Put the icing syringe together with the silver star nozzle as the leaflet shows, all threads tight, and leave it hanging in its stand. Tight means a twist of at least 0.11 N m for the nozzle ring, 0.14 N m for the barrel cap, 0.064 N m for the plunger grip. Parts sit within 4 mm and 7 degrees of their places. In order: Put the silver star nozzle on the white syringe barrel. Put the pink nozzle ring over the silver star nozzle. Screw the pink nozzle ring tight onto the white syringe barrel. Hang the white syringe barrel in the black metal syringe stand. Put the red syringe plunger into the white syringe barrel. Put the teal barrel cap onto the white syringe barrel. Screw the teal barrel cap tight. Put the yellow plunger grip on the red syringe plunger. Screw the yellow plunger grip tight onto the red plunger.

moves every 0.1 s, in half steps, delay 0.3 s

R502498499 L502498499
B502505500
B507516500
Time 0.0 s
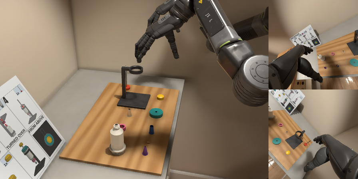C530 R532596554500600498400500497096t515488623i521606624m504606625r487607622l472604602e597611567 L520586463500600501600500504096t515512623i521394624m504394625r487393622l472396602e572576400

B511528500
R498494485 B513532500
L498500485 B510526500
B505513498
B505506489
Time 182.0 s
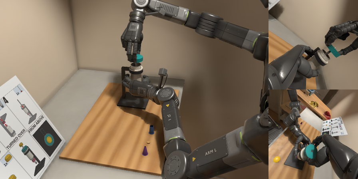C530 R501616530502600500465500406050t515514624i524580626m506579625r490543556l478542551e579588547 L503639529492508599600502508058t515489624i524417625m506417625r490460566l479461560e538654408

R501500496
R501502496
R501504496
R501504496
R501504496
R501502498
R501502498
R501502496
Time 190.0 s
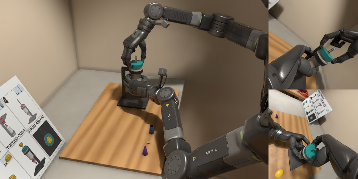C530 R501624531502600498413501451050t515514624i524579625m507579625r490543556l478542551e595590557 L502639530492508599600502508038t515479624i524427625m506426625r490458556l478459551e538653408

R501502496500538500500
R499502496500538500500
R499502498500540500500
R501502498500538500500
R501502496500538500500e502488501
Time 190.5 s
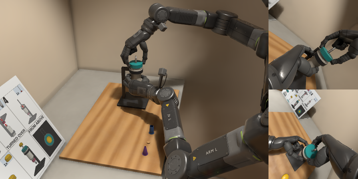C530 R501624531502600498401501484050t515514624i524579625m507578625r490543556l478542551e598588559 L502639530492508599600502508038t515479624i524427625m506426625r490458556l478459551e538653408

R499502496500538500500
R499500496501540498500
R499500496500540500500t503516498i500494499m499494499
R499502496500538500500
R501502496500538500500
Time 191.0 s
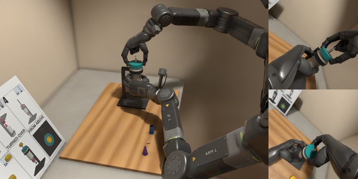C530 R501624532501600497402502518050t515513624i523579625m507578625r490543556l478542551e597586558 L502639530492508599600502508038t515479624i524427625m506426625r490458556l478459551e538654409

R499502496500538500500
R499502496502538501500
R499502496500538500500e479488487
R499500496500540500500
R497500497500540500500
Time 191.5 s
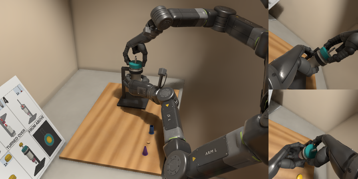C530 R501624532500600497413501549050t516513624i524579625m506577625r490543556l478542551e593584556 L502639530492508599600502508038t515479624i524426625m506426625r490458556l478459551e538654408

R497502497500538500500
R499500498500538500500
R499500496502538501500
R499500496502540501500
R499500496500540500500e471492479
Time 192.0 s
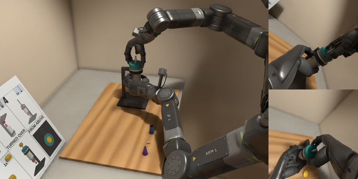C530 R501624532499600497435502576050t515513624i524578625m506577625r490543556l478542551e587582552 L502639530492508599600502508038t515479624i524426625m506426625r490458556l478459551e538654408

R499502496500538500500
R499500496500538500500
R497500497500538500500
R497500497500540500500
R499500498500538500500e471484472
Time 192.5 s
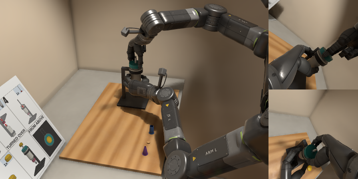C530 R502624532498600497464502593050t515513624i524578625m506577625r490543556l478542551e581580548 L502639530492508599600502508038t515479624i524426625m506426625r490458556l478459551e538654408

R499500498502538501500e473474471
R497500497502538501500e474474469
R497502497500540500500e476478470
R499500498500540500500e474476467
R499502498500538500500e474480467
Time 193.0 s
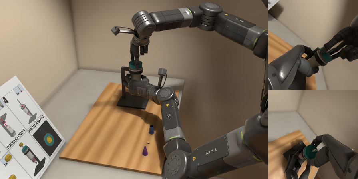C530 R502624532498600498497502600050t514513624i524578625m506578625r490543556l478542551e574577541 L502639530492508599600502508038t515479624i524426625m506426625r490458556l478459551e538654409

R497500497500536500500e478482468 Li497521495m500518494r500499499
R499500498500532500500
R499500498502524501500e487496481
hold
hold
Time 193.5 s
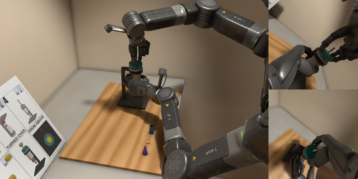C530 R502624532498600499529502596050t514513624i524578625m506578625r490543556l478542551e569572534 L502639529492508599600502508038t515479624i523426626m507426625r490457556l478459551e538653409

R499500498500502500500
hold
Rt506516498i499495500
Rt504512499i499496500m500496500
Rt501504500i500498500m500498500
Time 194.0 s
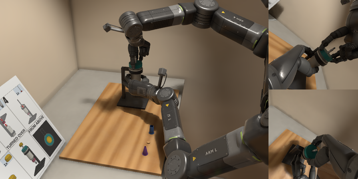C530 R502624532498600499534502594050t514513624i524579625m506578625r490543556l478542551e568571532 L502639530492508599600502508038t515479624i523426626m507426625r490457556l478459551e538654409

Rt499499500i501500500m500501500
Rt499499500i501501500
R499500498t500498500i500502500m500502500
Rt501498500i500503500m500502500
Rt501495500i500506500m500507500r500499501l500499501
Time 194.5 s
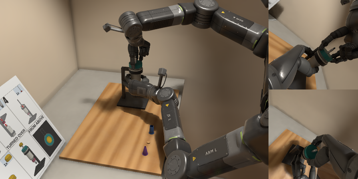C530 R501624532498600499534502594053t513511624i524580625m505579626r490543556l478542551e568571532 L502639530492508599600502508038t515479624i523426626m507426625r490457556l478459551e538654409

Rt501493500i500507500m501508500r500499502l501497503
Rt501495500r500498506l501497504
Rt501498500r500499504l501499505
Rr500497504l500500504
Ri500501500r500499505l500500502
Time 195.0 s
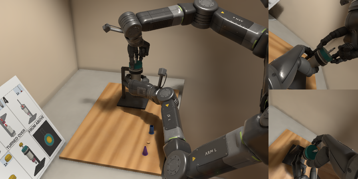C530 R501624532498600499534502594068t514505624i524587625m506587626r490542558l478539553e568571532 L502639529492508599600502508038t515479624i523426626m507426625r490457556l478459551e538654408

Rl500500502
hold
Rl501500502
R501498498500498500500r500500501
R501498498500492500500e504488501
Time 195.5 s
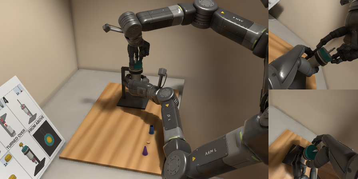C530 R501624532498600499534502594069t515505624i524589625m506588626r490540565l478539558e568571532 L502639530492508599600502508038t515479624i523426626m507426625r490457556l478459551e538654408

R503498497500484500500l500500501e514474502
R503496497502474501500
R502496499500466500500
R500496500500462500500
R501496498500462500500
R501498496500460500500
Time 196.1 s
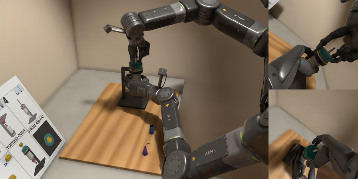C530 R501624532498600499521501598069t515505624i524589625m506588626r490540566l479539560e571567535 L502639529492508599600502508038t515479624i523426626m507426625r490457556l478459551e538654408

R501498496500462500500
R501496496499462502500e525496522
R501496498499462502500
R501496498502460501500
R501498498502462501500
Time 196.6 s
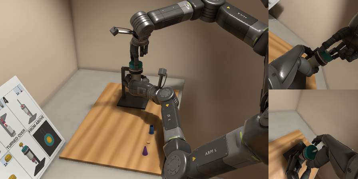C530 R501624532498600498486502599069t515505624i524589625m506588626r490540566l479539560e578567541 L502639529492508599600502508038t515479624i523426626m507426625r490457556l478459551e538654408

R501498498500462500500
R501498498500462500500
R501498498500462500500
R501498496500462500500
R503498497500462500500
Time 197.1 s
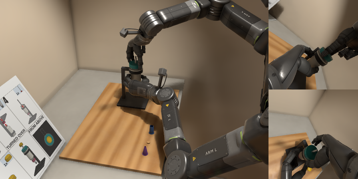C530 R501624532499600498453501588069t515505624i524589625m506588626r490540566l479539560e585568547 L502639529492508599600502508038t515479624i523426626m507426625r490457556l478459551e538654408

R503496497499460502500
R501496496499462502500
R501498496500462500500
R501498498500462500500
R501496498499462502500
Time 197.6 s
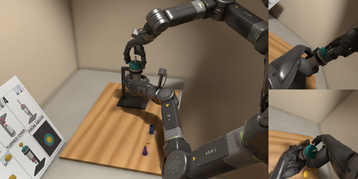C530 R501624532499600498425501566069t515505624i524589625m506588626r490540566l479539560e592570552 L502639529492508599600502508038t515479624i523426626m507426625r490457556l478459551e538654408

R501496498499460502500
R501498498500460500500e520506510
R501498498500462500500
R501498496500462500500
R501496496500462500500
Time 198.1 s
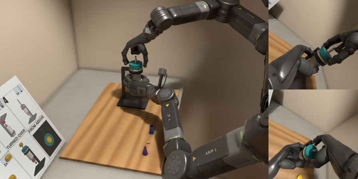C530 R501624531500600498407501536069t515505624i524589625m506588626r490540566l479539560e597573556 L502639529492508599600502508038t515479624i523426626m507426625r490457556l478459551e538654408

R501498498500462500500
R502498499499462502500
R501498498499462502500
R501498498502460501500
R501498498502460501500
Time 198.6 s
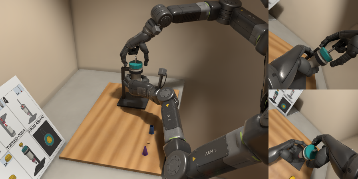C530 R501624531501600498400501503069t515505624i524589625m506588626r490540566l479539560e600577558 L502639529492508599600502508038t515479624i523426626m507426625r490457556l478459551e538654408

R501498496500462500500
R503498497500462500500
R501498496500460500500e489512497
R501498498500460500500
R501498498500462500500
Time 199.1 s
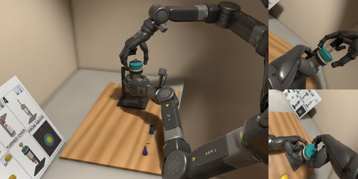C530 R501624531501600498405500468069t515505624i524589625m506588626r490540566l479539560e598582558 L502639529492508599600502508038t515479624i523426626m507426625r490457556l478459551e538654408

R502498499500462500500
R501498496500460500500
R501496498499460502500
R501496498500462500500
R501496496500462500500
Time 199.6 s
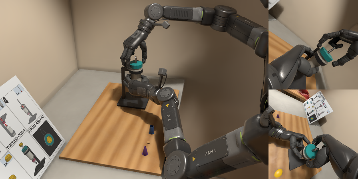C530 R501624531501600498422500437069t515505624i524589625m506588626r490540566l479539560e593585556 L502639529492508599600502508038t515479624i523426626m507426625r490457556l478459551e538654408

R499498496500462500500e467500479
R501498498500462500500
R501496498502462501500
R501498496502462501500
R501498496500468500500
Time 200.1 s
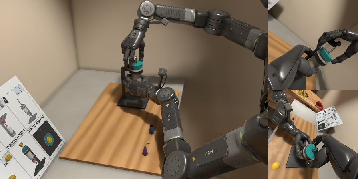C530 R501624531501600498448499414069t515505624i524589625m506588626r490540566l479539560e585586552 L502639529492508599600502508038t515479624i523426626m507426625r490457556l478459551e538654408

R503498497500478500500
R502498499500488500500
hold
hold
hold
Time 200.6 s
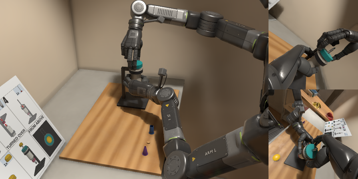C530 R501624531501600499473499404069t515505624i524589625m506588626r490540566l479539560e579587547 L502639529492508599600502508038t515479624i523427626m507426625r490457556l478459551e538654408

Rt500506500i500494500m500495500
hold
Rt500506500m500495500
Rt500505500i500495500m500495500
Rt500504500i500495500m500495500
Rt500504500i499500500m500495500
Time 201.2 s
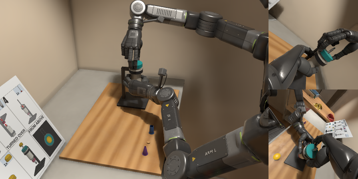C530 R501624531501600499474499403059t515509624i524584625m506584626r490540566l479539560e578587547 L502639529492508599600502508038t515479624i523426626m507426625r490457556l478459551e538654408

Rt500504500i500501500m500500499 Lt503465488i499520494m498519493
Rt500501500i500499500m500498499
Rt500506500i500495500m500495499r500500499l500500499
Rt501511499i499492500m500491499r500500497l500500497
Rt501513498i499491499l501500497
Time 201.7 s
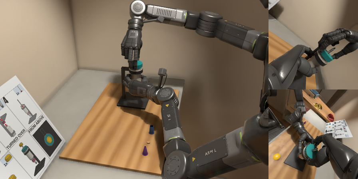C530 R501624531501600499474499403053t515514624i524583625m506581625r490540566l479539560e578587547 L502639529492508599600502508038t515479624i524427626m506426625r490457556l478459551e538654408

Rt501514498i499491499m500491498r500500497
Rr500500497l501501498
Rl500500498
Rr500500497l500500498
R501498498500504500500r500500497l500500498
R501498498500512500500
R501498498500522500500r499501497l500501498
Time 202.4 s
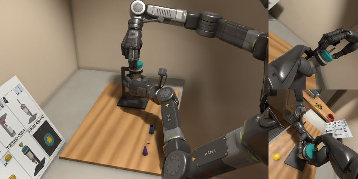C530 R501624531501600499474499403050t515515624i524581625m506580625r491540561l479540555e578587547 L502639529492508599600502508038t515479624i525427625m505427625r490457556l478459551e538654408

R501498498500532500500
R501498498500538500500e539494524
R502498499502540501500r500501499l500501499
R503498497502538501500
R501498496500538500500 L501498496
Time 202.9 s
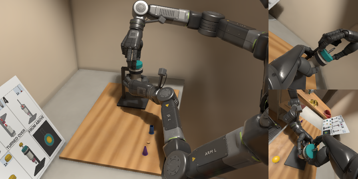C530 R501624531501600498457499409050t515515624i524581625m506579625r490540557l478541552e584587551 L502639529492508599600502508038t515479624i525427625m505427625r490457556l478459551e538654408

R501498498500538500500r500502499
R501498498500540500500
R501498496500540500500
R501498496499538502500e524488511
R501496496499538502500
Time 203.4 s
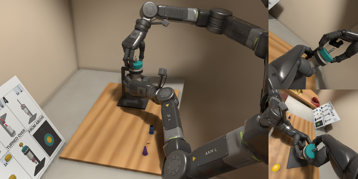C530 R501624531501600499429500429050t515515624i524580625m507579625r490542556l478542551e593585556 L502639529492508599600502508038t515479624i525427625m505427625r490457556l478459551e538654408

R501496496500540500500
R501496496500540500500
R501496496500538500500
R501496498500538500500e510480501
R501496498500538500500
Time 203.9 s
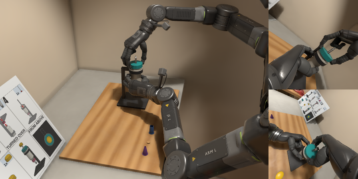C530 R501624531500600498409499459050t515514624i524580625m506579625r490543556l478542551e599582558 L502639529492508599600502508038t515479624i525427625m505427625r490457556l478459551e538654408

R501496496502540501500
R501498496502540501500
R501498496500540500500
R501498498500538500500
R501496498500538500500
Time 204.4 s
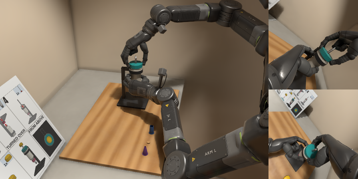C530 R501624531500600498400499492050t515514624i524580625m506579625r490543556l478542551e600577558 L502639529492508599600502508038t515479624i525427625m505427625r490457556l478459551e537654408

R501496496500540500500e490480491
R501498496500540500500
R501498496502538501500
R501498496502538501500
R501498496500540500500
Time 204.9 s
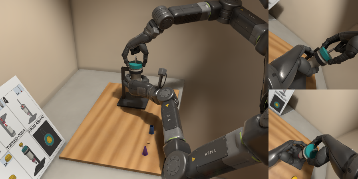C530 R501624531499600498404500527050t515514624i524580625m506579625r490543556l478542551e598573556 L502639529492508599600502508038t515479624i525427625m505427625r490457556l478459551e538654408

R501498498500540500500
R501496498500538500500t503515498i499494499m500493499l500500499e476484482
R499496498500538500500
R499496498500538500500
R499498496502538501500
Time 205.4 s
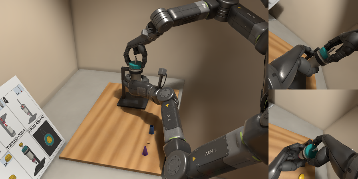C530 R501625531498600499419499559050t514514624i524580625m506578625r490543556l478542551e593570553 L502639529492508599600502508038t515479624i525427625m505427625r490457556l478459551e538654408

R501498496502538501500
R501498496500538500500
R499498498501540498500
R499498498501540498500e470492474
R499498498500540500500
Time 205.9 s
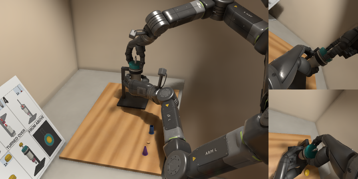C530 R501625532498600500444499583050t515514624i524580625m506578625r490543556l478542551e586568548 L502639529492508599600502508038t515479624i525427625m505426625r490457556l478459551e538654408

R499498498500538500500
R499498498500538500500
R501498496500538500500
R501496496500538500500
R501496498500540500500e473500473 Lt502465488i497521494m501518493
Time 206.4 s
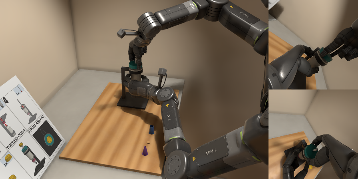C530 R501625532498600500476500597050t515514624i524579625m506578625r490543556l478542551e578567541 L502639529492508599600502508038t515479624i525427625m505427625r490457556l478459551e538654408

R501498498501540498500
R501498498501540498500e474494467
R501498498500538500500e478490468
R501496498502534501500
R501496498500526500500e480496475
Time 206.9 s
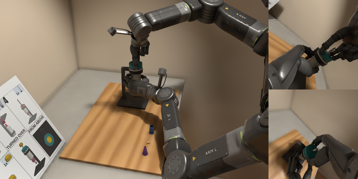C530 R502625532499600500511500599050t515514624i524580625m506578625r490543556l478542551e572567535 L502639529492508599600502508038t515479624i524427625m507427625r490457556l478459551e538654408

R501498498500518500500
hold
hold
Rt502512499i500496500m500495499
Rt501504500i500499500m500498500
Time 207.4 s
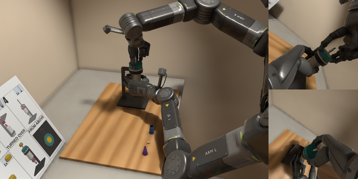C530 R502625532498600501534499594050t515514624i524580625m506578625r490543556l478542551e568566530 L502639529492508599600502508038t515479624i524427625m507427625r490457556l478459551e538654408

Rt500499500i500501500m500501500
Rt500499500i500501500m500501500
Rt500498500i500502500m500502500
Rt501498500i500503500m500503500
Rt501495500i500506500m500507500r500499501l500499501
Rt501493500i500507500m500508500r500499502
Rt500495500i500505500r500498506l500499504
Rr500499504l501499504
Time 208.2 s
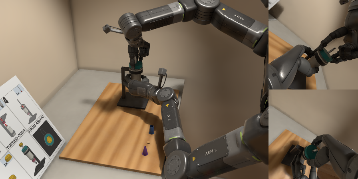C530 R502624532498600501534499594057t514510624i524583625m506582626r490543556l478542551e568566530 L502639529492508599600502508038t515479624i524427625m507427625r490457556l478459551e538654408

Rl501499506
Rr500498503
Rr500498503l501499504
Rr500499503l500500502
Rr500500502
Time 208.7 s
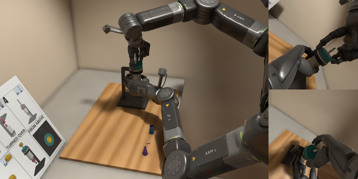C530 R502625532498600501534499594069t515504624i524589625m506589626r490541561l478539556e568566530 L502639529492508599600502508038t515479624i524427625m507427625r490457556l478459551e538654408

hold
R501498498500492500500r500501501
R501498498500484500500r500501501
R502498499500474500500
R503496497500466500500e520486517
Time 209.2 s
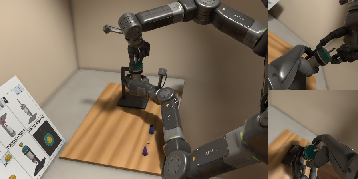C530 R502625532499600501532499595069t515504624i524589625m506589626r490539565l478539559e568566530 L502639529492508599600502508038t515479624i524427625m507427625r490457556l478459551e538654408

R501496496500462500500
R501498496500460500500
R501496498500460500500
R502496499500462500500
R501496496500462500500
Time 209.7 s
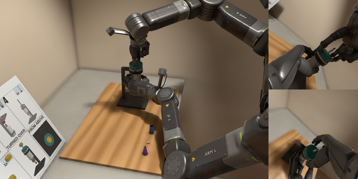C530 R502625532499600500503500600069t515504624i524589625m506589626r490540566l478539559e574564535 L502639529492508599600502508038t515480624i524427625m507427625r490457556l478459551e538654408

R501498496500462500500
R501496498499462502500e528496523 Lt503464488
R501496498499462502500
R501496498500462500500
R501498498500460500500
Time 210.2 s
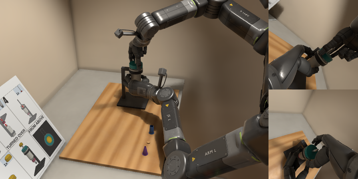C530 R501625532499600500469500595069t515504624i524589625m506589626r490540566l478539559e581563541 L502639529492508599600502508038t515480624i524427625m507427625r490457556l478459551e538654408

R502498499500460500500
R503498497502460501500
R503498497500462500500
R501496496499462502500e528504519
R501496496499462502500
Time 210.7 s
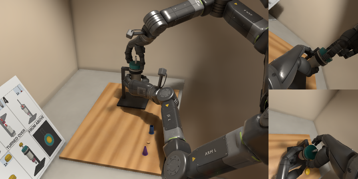C530 R501625532499600500437499578069t515504624i524589625m506589626r490540566l478539559e588565548 L502639529492508599600502508038t515480624i524427625m507427625r490457556l478459551e538654408

R501496498500462500500
R501498498500462500500
R501498498500462500500
R501498496500462500500
R501498498500462500500
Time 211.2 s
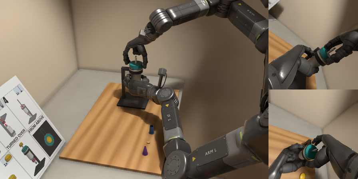C530 R501624531499600499415499552069t515504624i524589625m506589626r490540566l478539559e595567552 L502639529492508599600502508038t515480624i524427625m507427625r490457556l478459551e538654408

R501498498499462502500
R501496496499462502500e517512512
R501496498500460500500
R501496498500460500500
R501500498500462500500 Lt504464488i498520495
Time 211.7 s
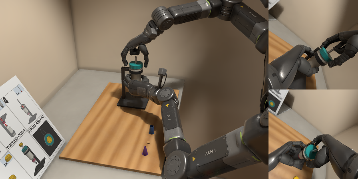C530 R501625531499600499402499520069t515504624i524589625m506589626r490540566l478539559e599571556 L502639529492508599600502508038t515480624i524427625m507427625r490457556l478459551e538654408

R502498499500462500500
R501498498500462500500
R501498496500460500500
R501498496500460500500
R501498498500462500500
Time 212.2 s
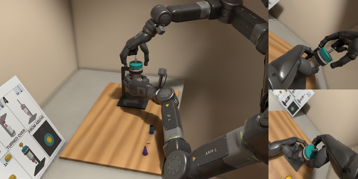C530 R501624531500600498401499485069t515504624i524589625m506589626r490540566l478539559e600575558 L502639529492508599600502508038t515480624i525427625m507427625r490457556l478459551e538654408

R501496498500462500500e484516497
R503498497500460500500
R501496496500460500500
R501496498500462500500
R501498498500462500500
